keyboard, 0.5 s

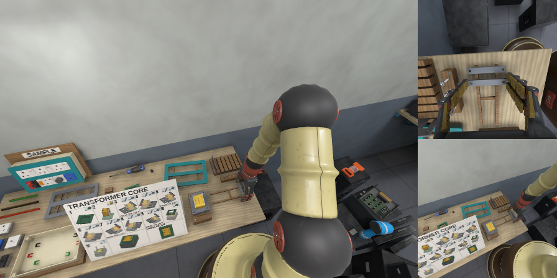R 177 887 409, -7 100 -2, 24 0 -97, 95. Base. Camera 1674, 0 75 66, 100 0 0

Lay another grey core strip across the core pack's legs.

> a37 r49 s16 x4
